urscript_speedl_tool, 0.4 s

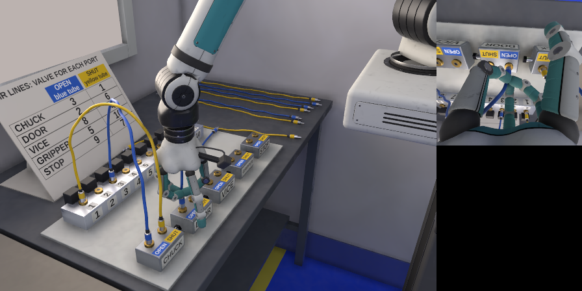R -82 493 689, -3 100 6, -98 -1 -19, 0, tips 0 -6 132, 89 -29 145, 5 3 131, -5 8 131, -89 -29 145. Base. Camera 1442, 0 47 88, 100 1 0

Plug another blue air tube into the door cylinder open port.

speedl(in_tool([0.003, -0.002, 0.025, 0.00, 0.00, 0.00]), a=5)
rq_move(255)
set_thumb([0.000, 0.000, 0.000])
set_index([0.000, 0.000, 0.000])
set_middle([0.000, 0.000, 0.000])
set_ring([0.000, 0.000, 0.000])
set_little([0.000, 0.000, 0.000])
set_base([0.000, 0.000, 0.000])
